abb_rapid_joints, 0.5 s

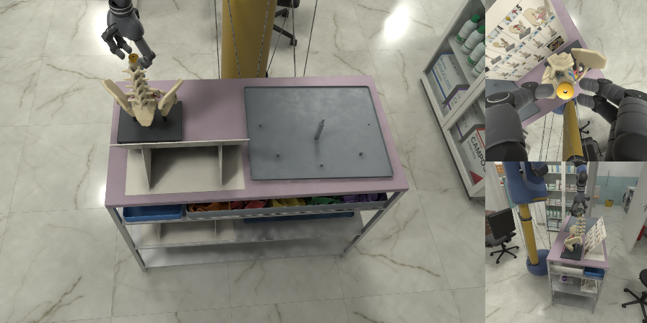R joints 31 136 -73 120 -45 18 -105, 177 -829 1251, 0 -1 -100, -97 -24 1, 39, tips 0 -31 159, 15 30 160, -15 30 161. Torso joints 945. Base. Camera 1012 -1221 2159, -34 38 -86, 67 74 6
MoveAbsJ [30.8,136.3,-72.9,120.4,-44.8,18.3,-105.0], vmax, fine, tool0;
g_MoveTo 39.0;
Set_thumb [0.0,-31.5,158.8];
Set_index [15.2,30.2,160.3];
Set_middle [-15.2,29.9,160.6];
Set_torso [944.6];
Set_base [0.0,0.0,0.0];

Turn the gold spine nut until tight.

MoveAbsJ [29.6,136.7,-73.3,120.4,-42.9,18.9,-116.2], vmax, fine, tool0;
g_MoveTo 23.6;
Set_thumb [0.0,-24.5,158.8];
Set_index [15.2,21.2,160.2];
Set_middle [-15.2,19.3,160.5];
